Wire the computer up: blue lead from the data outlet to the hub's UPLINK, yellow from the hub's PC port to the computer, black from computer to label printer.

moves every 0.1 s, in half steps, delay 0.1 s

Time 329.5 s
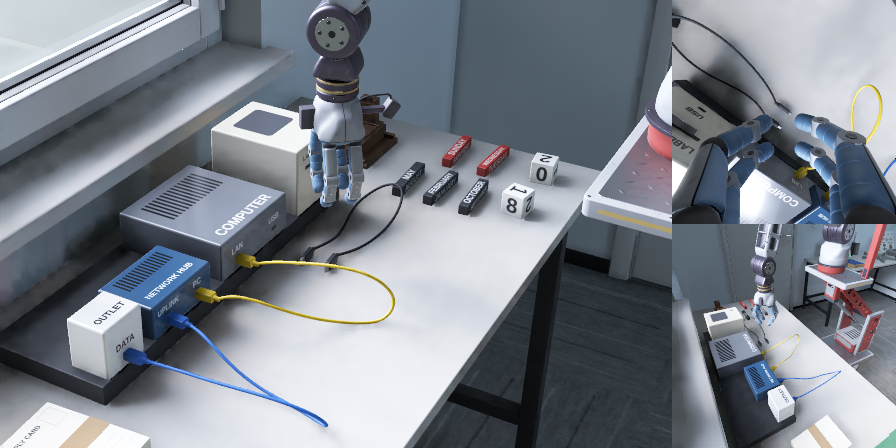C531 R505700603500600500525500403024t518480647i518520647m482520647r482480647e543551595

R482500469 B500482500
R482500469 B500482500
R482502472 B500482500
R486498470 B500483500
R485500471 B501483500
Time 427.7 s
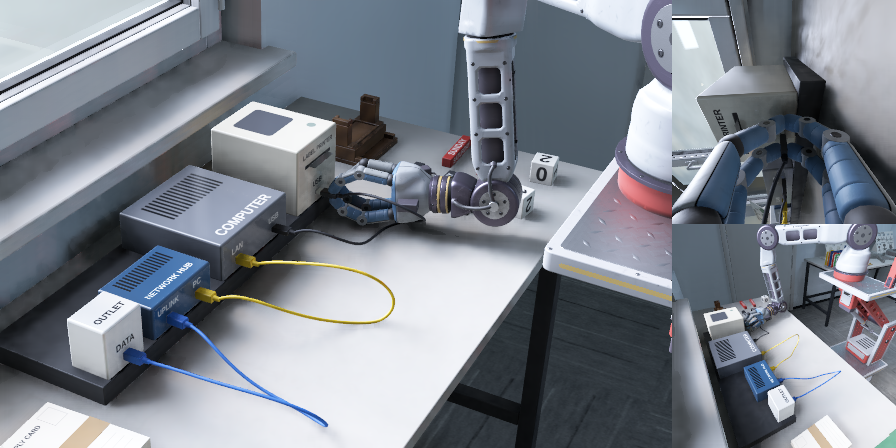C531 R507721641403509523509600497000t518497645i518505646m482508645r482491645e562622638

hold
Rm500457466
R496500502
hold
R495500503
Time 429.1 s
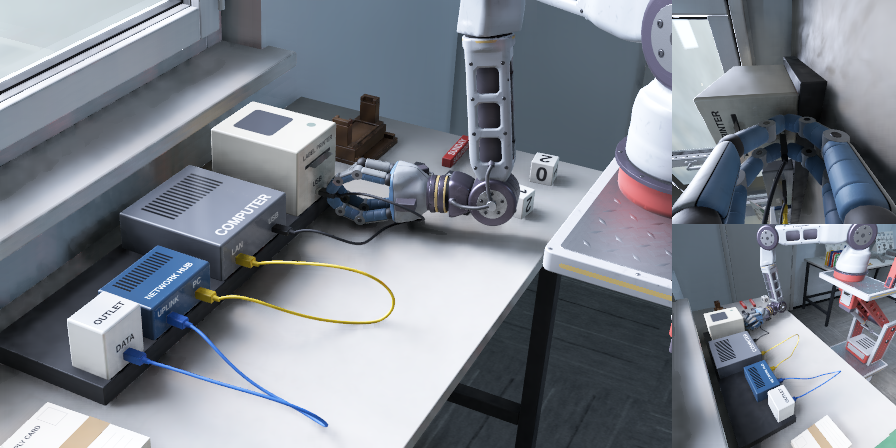C531 R506721641403509522509600496000t518497645i518505646m482508645r482491644e562621638

R493500505r500543466
R490500505
hold
R490500505
R489500507
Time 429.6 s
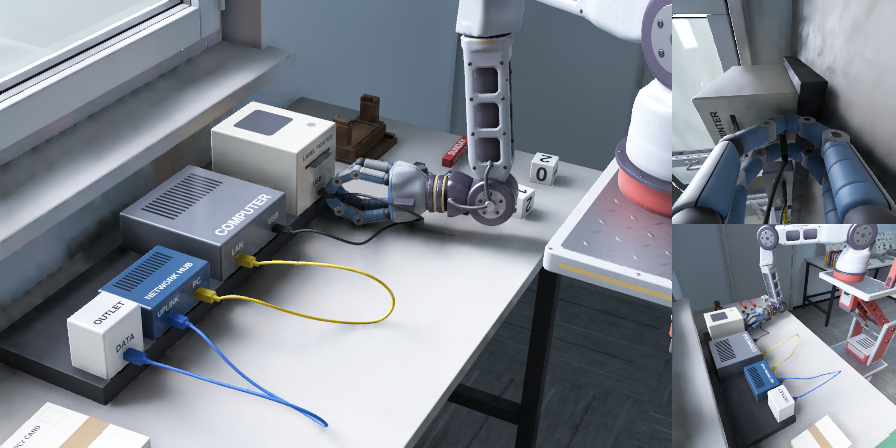C531 R506721641403509522509600496000t518497645i518505646m482509645r482491644e561621638

hold
R490500505
hold
R490500505
R490500505
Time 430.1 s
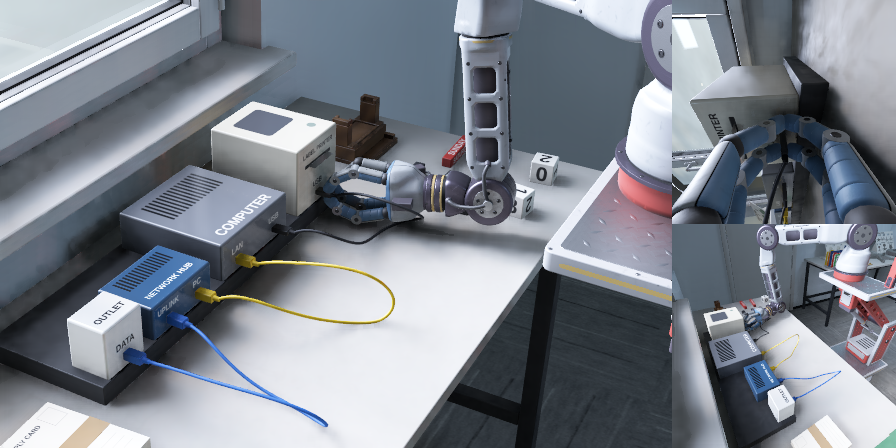C531 R505721642403509522509600496000t518497645i518505646m482509645r482491644e561621637

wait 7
R493500505
R495500503
R496498502
R499498502
R500498500
R501500498
R503500500
R504500498
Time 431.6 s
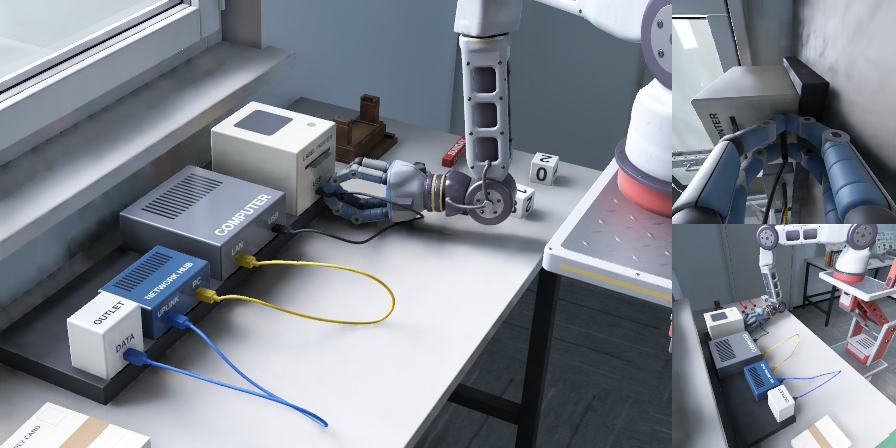C531 R505721642403509523509600497000t518497645i518505646m482509645r482491644e561621638

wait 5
R503500500t501529479i500459467m500459470r500540471
R502500501t501517490i500474484m500473486r500527486
Rt500497499i500498498m500496499r500504499
R500498500t500488502i500510501m500507502r500493502
Rt500489501m500508501r500492501
Rm500508500r500492501
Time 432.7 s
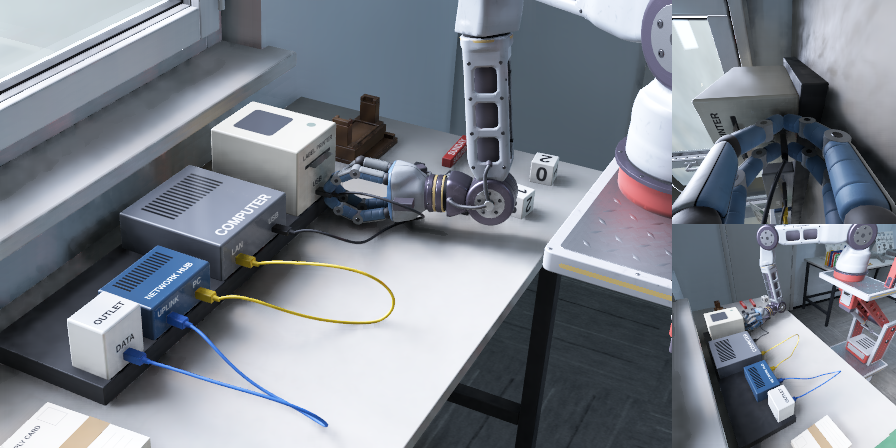C531 R506721642403509523509600496003t518490646i518509646m482512646r482488646e561621638

Rm500504500r500496500
R503500503i500502500m500501500r500499500
R514498512m500499500r500501500
R526496519t500499500i500501500
R533486517
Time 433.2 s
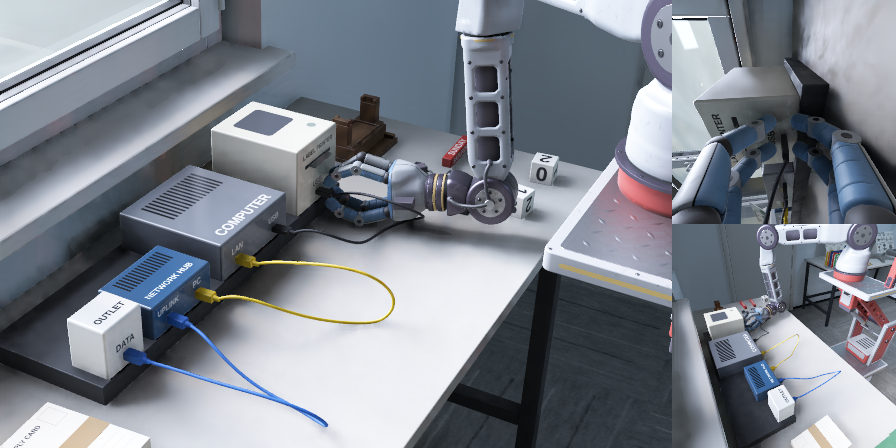C531 R507720643403509523509600497016t518484647i518516647m482517646r482483647e564620639

R533474507t500499500i500501500
R537450497r500499500
R538436493
R526450494
R511478496
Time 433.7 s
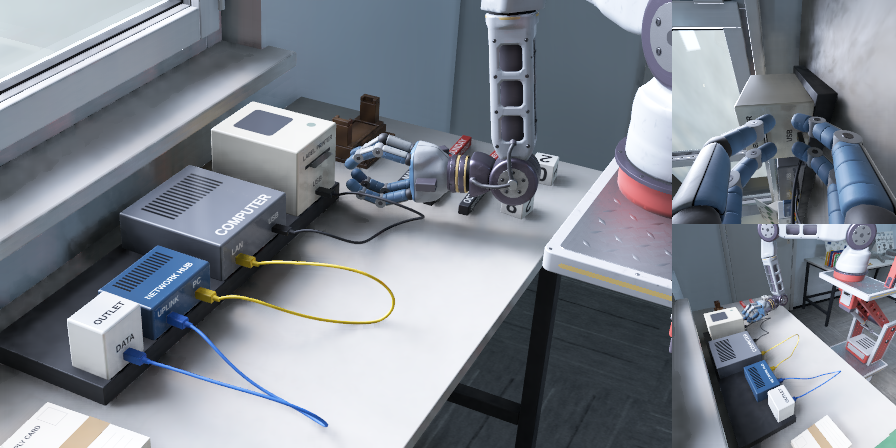C531 R516710644403510523509600497017t518483647i518517647m482517646r482483647e572610643

hold
hold
hold
R504492501506496500500t500498500i500502500m500502500r500499500
R510482501511490499500
R517468501517486499500t500495500i500505500m500505500r500495500
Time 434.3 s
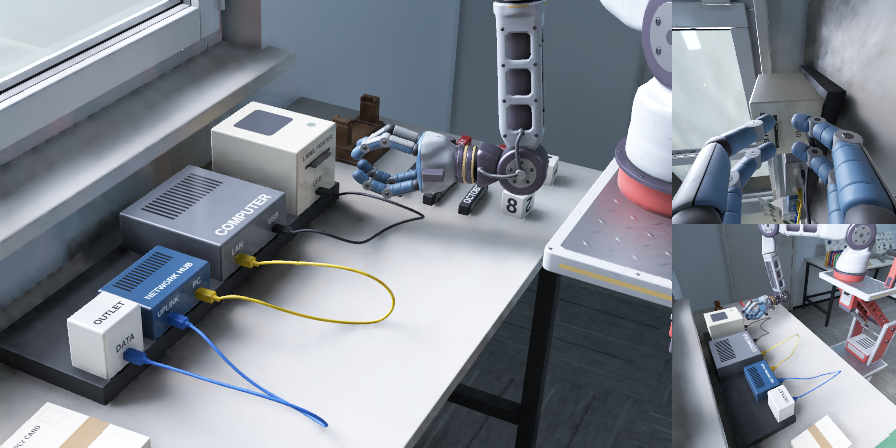C531 R517708643403509522509600498018t518483647i518517647m482517646r482483647e573609643

R520462501521482497500t500499500i500501500m500502500r500499500
R521456500524480497500t500496500i500504500m500504500r500496500
R521460500523478498500t500499500i500502500m500502500r500499500
R517468501523478498500t500495500i500505500m500505500r500495500
R513478503524480499500t500499500i500501500m500501500r500499500
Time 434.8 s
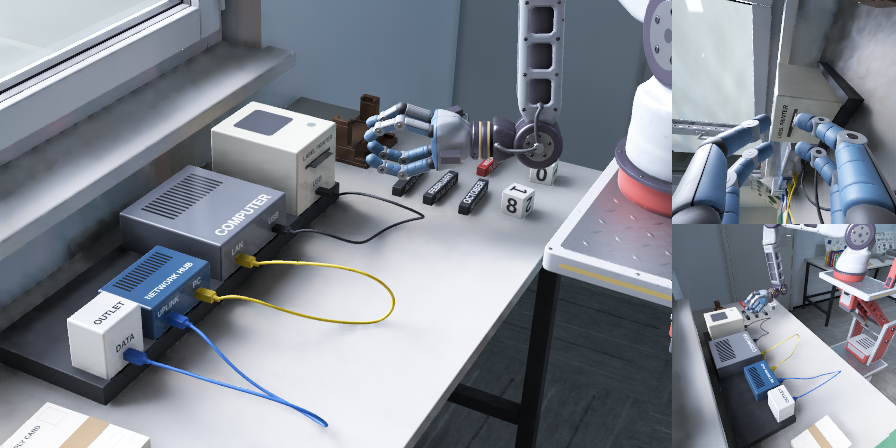C531 R522698643401508508510598519028t518478647i518522647m482522646r482479647e583598645

R510484501524480499500t500496500i500504500m500504500r500496500
R509486502523480498500t500499500i500501500m500501500r500498500
R509486502524480497500t500496500i500505500m500505500r500495500
R510488501524480497500t500499500i500501500m500501500r500499500
R512488502523478498500t500496500i500504500m500504500r500496500
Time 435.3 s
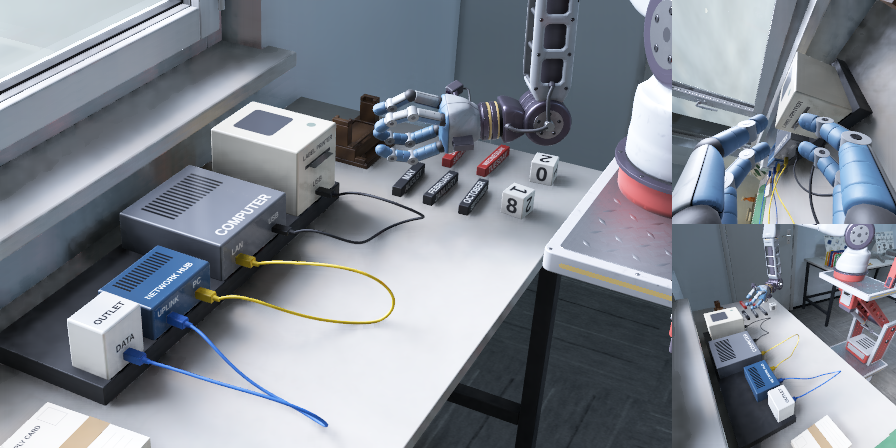C531 R524694643401510492506592540036t518474647i518526647m482526647r482474647e588593645

R510488503523478498500t500499500i500501500m500501500r500499500
R509488502524480499500t500496500i500505500m500505500r500495500
R509486502525480498500t500499500i500501500m500501500r500499500
R509486502524480497500t500496500i500504500m500504500r500496500
R509486502524480497500t500499500i500501500m500501500r500499500
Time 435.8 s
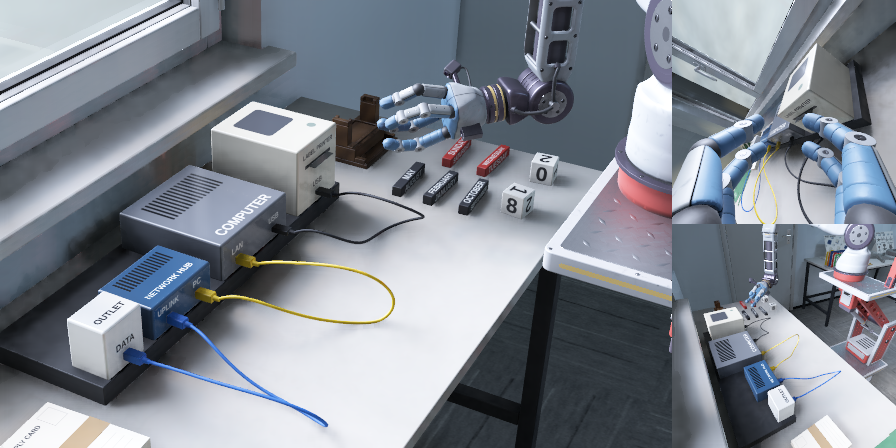C531 R527691643404515477499581558043t518470647i518530647m482530647r482470647e590588644

R509488502523480498500t500496500i500504500m500504500r500496500
R510486501523480498500t500499500i500501500m500501500r500499500
R510488501523480498500t500496500i500504500m500504500r500496500
R510486501524480497500t500499500i500501500m500501500r500499500
R509488502524480497500t500496500i500505500m500505500r500495500
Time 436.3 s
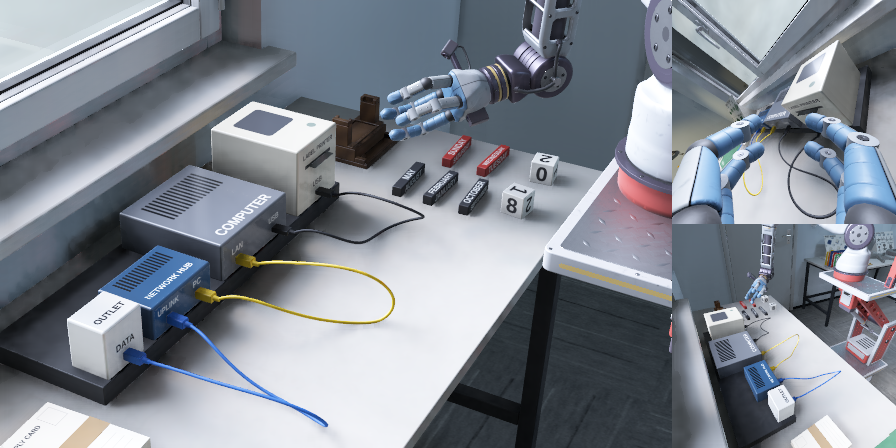C531 R529688643409522465489568572050t518467647i518533647m482533647r482467647e591582643

R510486501523480498500t500499500i500502500m500501500r500499500
R509488502523480498500t500496500i500505500m500505500r500495500
R508486499523480498500t500499500i500501500m500501500r500499500
R506488502520484498500t500496500i500504500m500505500r500495500
R504492501514488499500t500493500i500507500m500507500r500493500
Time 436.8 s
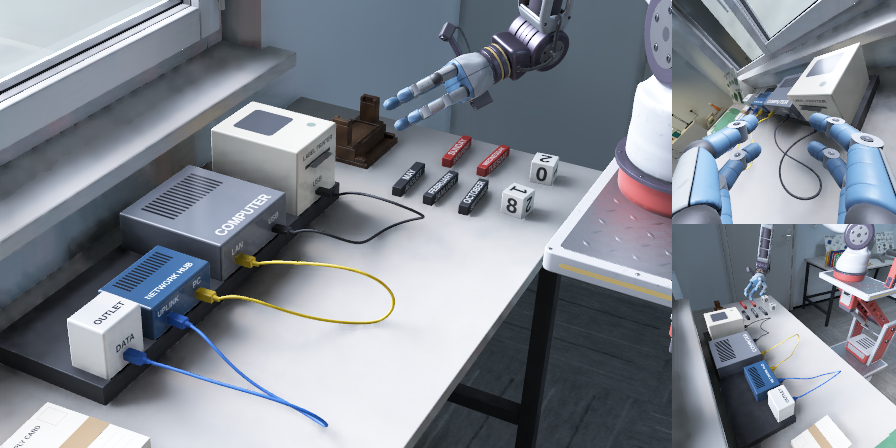C531 R532686643415531457478554581058t518463647i518537647m482537647r482463647e590577641

Rt500490500i500510500m500510500r500490500
R500498500t500491500i500509500m500509500r500491500
hold
hold
hold
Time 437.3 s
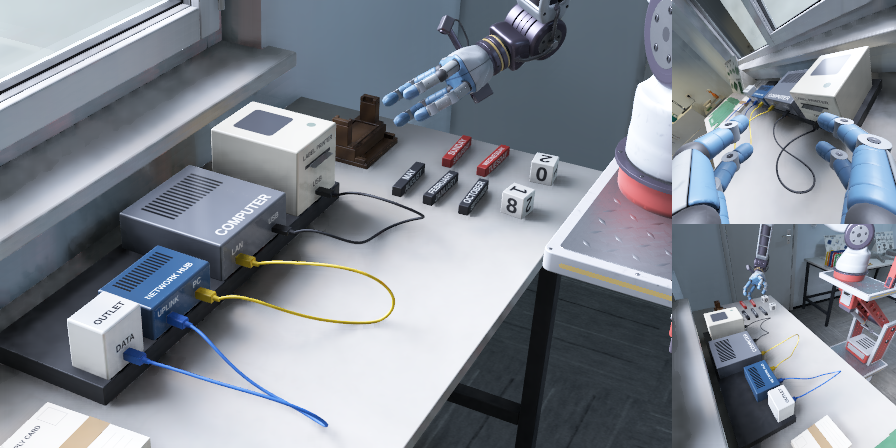C531 R532685643418534454474549583079t518452647i518547647m482547647r482453647e590574640

hold
hold
hold
hold
hold
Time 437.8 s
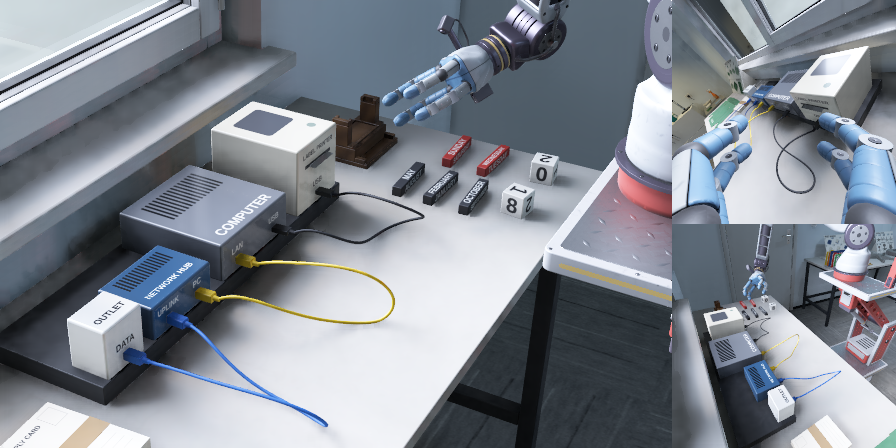C531 R532685643418534454474549583079t518452647i518547647m482548647r482452647e590574640

hold
hold
hold
hold
hold
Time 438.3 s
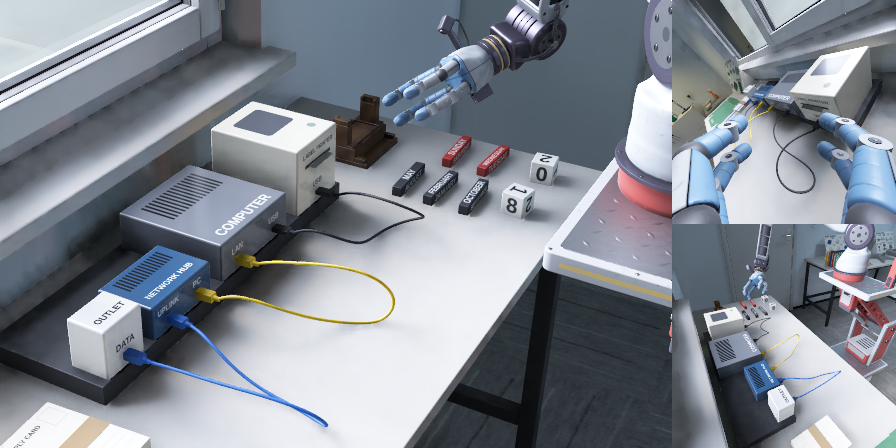C531 R532685643418534454474549583079t518452647i518547647m482548647r482452647e590574640

done
